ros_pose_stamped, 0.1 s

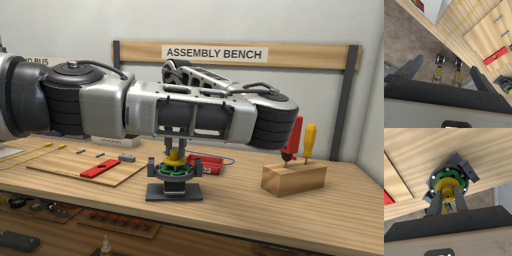R 256 -418 970, 0 0 -100, -60 -80 0, 27. L 455 98 1138, 0 0 -100, 0 -100 0, 110. Base. Camera -356 -295 1176, 94 -26 -22, -25 -97 5
right_pose: {position: {x: 0.2562, y: -0.4180, z: 0.9703}, orientation: {x: 0.950, y: -0.314, z: -0.001, w: 0.001}}
right_gripper: {position: 0.0269}
left_pose: {position: {x: 0.4549, y: 0.0982, z: 1.1382}, orientation: {x: 1.000, y: 0.000, z: 0.000, w: 0.000}}
left_gripper: {position: 0.1100}
base: {forward: 0.0000, left: 0.0000, turn_left: 0.000}

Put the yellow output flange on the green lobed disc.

right_pose: {position: {x: 0.2560, y: -0.4183, z: 0.9624}, orientation: {x: 0.949, y: -0.314, z: -0.001, w: 0.001}}
right_gripper: {position: 0.0004}
left_pose: {position: {x: 0.4549, y: 0.0984, z: 1.1382}, orientation: {x: 1.000, y: 0.000, z: 0.000, w: 0.000}}
base: {forward: -0.0002, left: 0.0000, turn_left: 0.000}
